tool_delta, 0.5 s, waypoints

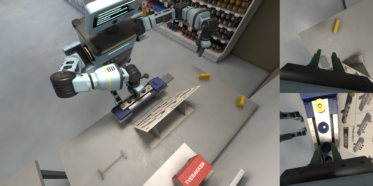R -71 693 453, 0 100 0, 70 0 -71, 28. L 391 640 764, 1 100 1, 4 1 -100, 36. Base. Camera 887, -6 83 56, 100 7 0

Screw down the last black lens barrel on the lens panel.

R500500500500500412515 L500501500 B500500500
